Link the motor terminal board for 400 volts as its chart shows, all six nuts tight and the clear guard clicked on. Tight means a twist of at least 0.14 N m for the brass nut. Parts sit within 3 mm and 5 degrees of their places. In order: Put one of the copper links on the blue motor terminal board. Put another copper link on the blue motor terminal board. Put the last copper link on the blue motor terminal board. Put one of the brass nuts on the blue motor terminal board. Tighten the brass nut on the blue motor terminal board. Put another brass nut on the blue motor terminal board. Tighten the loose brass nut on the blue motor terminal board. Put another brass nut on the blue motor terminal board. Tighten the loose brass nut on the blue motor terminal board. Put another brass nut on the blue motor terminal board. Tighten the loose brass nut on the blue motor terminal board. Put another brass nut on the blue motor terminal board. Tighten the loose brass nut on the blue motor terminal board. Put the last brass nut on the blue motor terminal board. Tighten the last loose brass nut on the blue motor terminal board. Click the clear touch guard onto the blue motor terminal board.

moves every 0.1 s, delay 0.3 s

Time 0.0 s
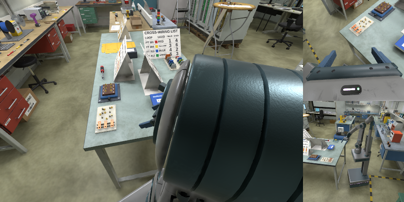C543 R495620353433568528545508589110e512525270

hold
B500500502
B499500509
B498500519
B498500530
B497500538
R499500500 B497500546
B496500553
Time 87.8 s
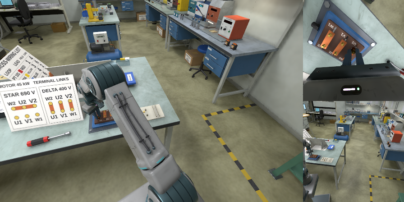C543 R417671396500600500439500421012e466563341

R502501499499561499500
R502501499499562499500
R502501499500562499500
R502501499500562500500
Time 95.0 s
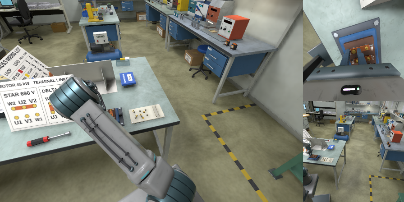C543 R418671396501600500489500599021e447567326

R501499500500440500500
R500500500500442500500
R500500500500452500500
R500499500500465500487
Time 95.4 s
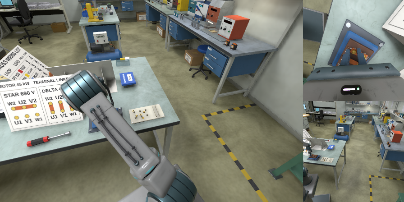C543 R417671396500600500418500557021e453565330

R500500500500481500500
hold
hold
hold
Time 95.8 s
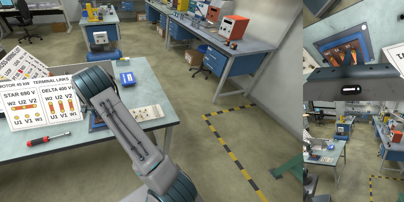C543 R417671396500600500400500496013e458563335

R501500500500505500500
R501500500500510500500
R501500500500512500500
R501500500500513500500
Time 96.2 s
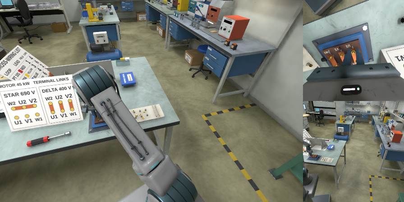C543 R417671396500600500400500497013e458563335

R501500500500513500500
R501500501500513500500
R501500501500512500500
R501500501500512500500
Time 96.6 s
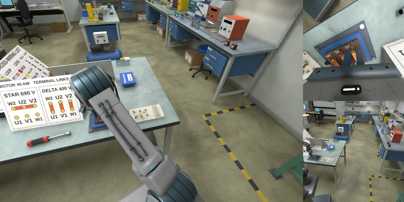C543 R417671396500600500401500513014e457563334

R501500500500512500500
R501500500500512500500
R501500500500512500500
R501500500500512500500
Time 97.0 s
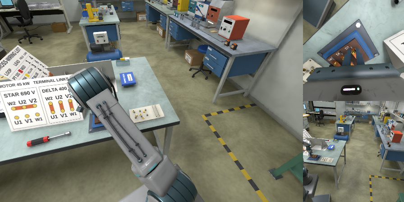C543 R417671396500600500405500530014e456564333

hold
R501500500500503499500
hold
hold
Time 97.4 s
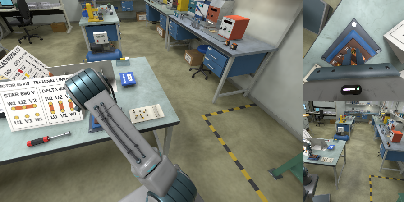C543 R417671396500600500411500545013e455564332

R501500500500499500514
R501500500500499500508
hold
hold
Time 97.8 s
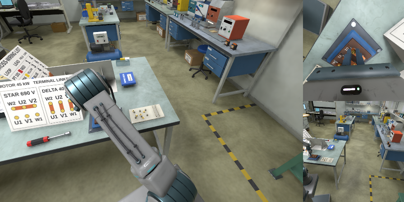C543 R417671396500600500411500546013e455564332

R499500500500496500500
R500500500500475500500
R500500500500453500500
R500499500500443500500
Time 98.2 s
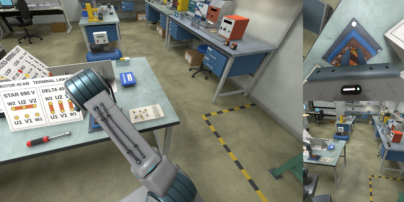C543 R417671396500600500410500544021e455564332

R500499500500440500500
R500500500500440500500
R500500500500442500500
R500500500500452500500
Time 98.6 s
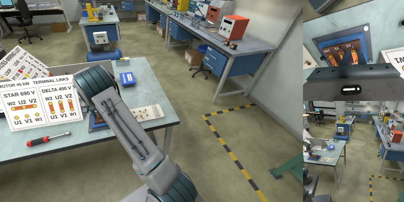C543 R417671396500600500402500479021e459563335

R500500500500465500487
R500500500500481500500
hold
hold
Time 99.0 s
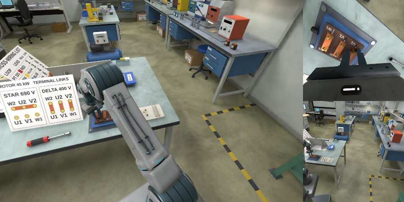C543 R417671396500600499445499417021e465563340

R500500499500501500500
R500500499500505500500
R500500500500510500500
R500500500500512500500
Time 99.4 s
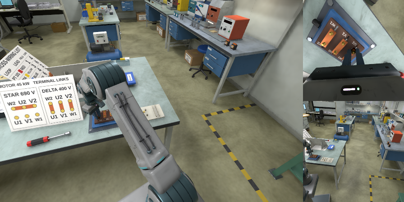C543 R417671396500600499454499411013e466563341

R500500500500512500500
R500500499500512500500
R500500499500513500500
R500500499500513500500
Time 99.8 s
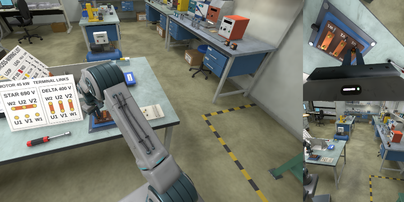C543 R417671396500600499443500418014e465563341

R500500500500512500500
R500500500500512500500
R500500500500512500500
R500500500500512500500
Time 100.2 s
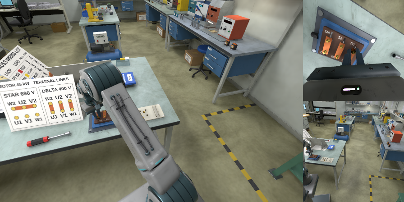C543 R417671396500600500429500429014e464563339

R500500500500511500500
hold
R500500500500502500500
hold
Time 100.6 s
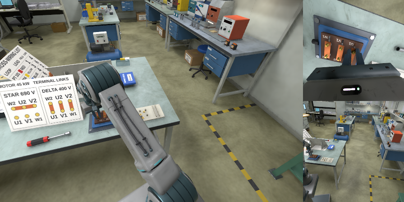C543 R417671396500600500418500443013e463563338

hold
R500500500500500500515
R500500500500500500508
hold
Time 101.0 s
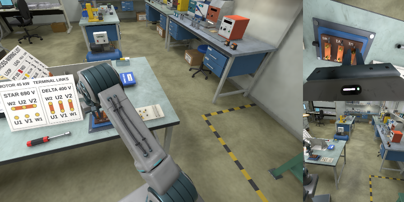C543 R417671396500600500416500446013e462563338

hold
R500500500500487500500
R500500500500463500500
R501500500500446500500
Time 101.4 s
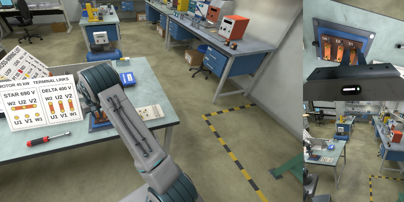C543 R417671396500600500416500446021e462563338

R501499500500440500500
R500499500500440500500
R500500500500440500500
R501500500500446500500
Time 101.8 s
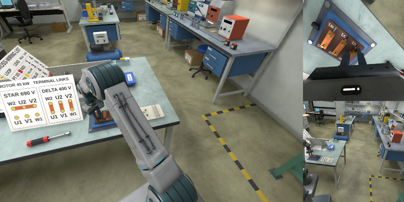C543 R417671396500600499459499409021e466563341

R501500500500458500500
R500500500501473500487
hold
R500500498500497500500
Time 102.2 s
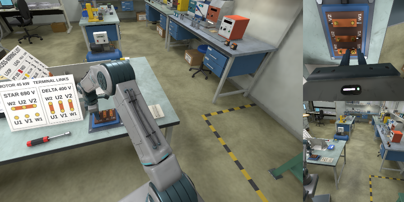C543 R417671395500600499545499411021e473564347

hold
R500500499499503500500
R500500499499508500500
R500500499500512500500
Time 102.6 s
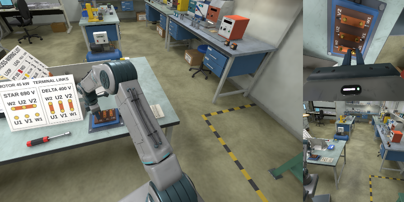C543 R417671396500600500555500416013e474564347

R501500499500513500500
R501500499500513500500e494498495
R501500499500513500500
R501500499500513500500
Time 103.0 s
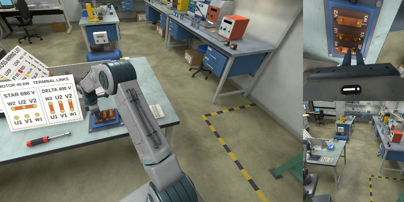C543 R417671396500600499545500411014e473564347

R501500499499512500500
R500500499499512500500
R500500499500513499500
R501500499500513500500
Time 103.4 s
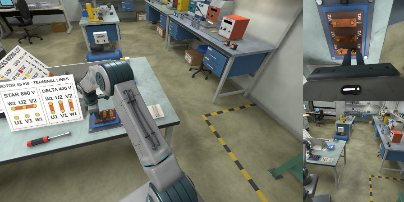C543 R417671396500600500529500404014e471563345

R501500499500512500500
R501500499500509500500
R501500499500505500500
hold
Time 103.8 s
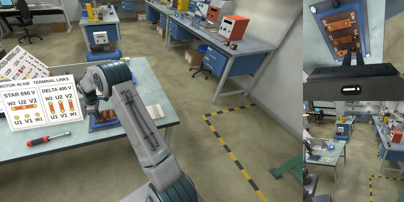C543 R417671396500600499511499401014e470563344

hold
R500500499500500499514
R500500499500500499508
hold
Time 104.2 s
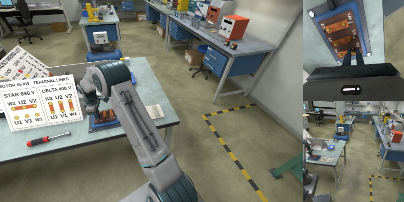C543 R417671396500600500505500400013e469563344

hold
R501500501500487500500
R500500500500463500500
R501500500500446500500
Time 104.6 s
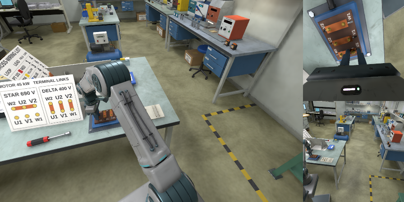C543 R417671395501600500505500400021e469563344

R501500500500441500500
R500499500500440500500
R500499500500440500500
R500500500500446500500
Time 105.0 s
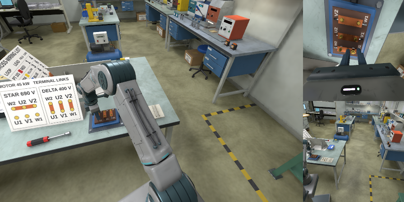C543 R417671395500600499559499419021e472564347

R500500500500458500500
R500500500500473500487
R500500500500488500500
hold
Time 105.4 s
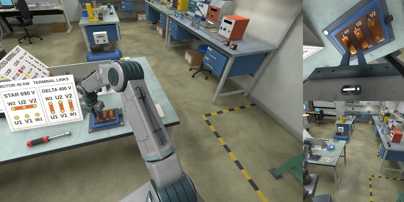C543 R417671395500600499600500495021e479567353

hold
R501500500500503500500
R501500500500508500500
R501500500500512500500
R501500500500513500500
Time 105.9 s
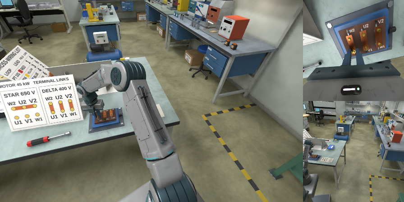C543 R417671395500600499600500506013e480567353

R501500500500512500500
R501500500500512500500
R501500501500513500500
R501500501500513500500
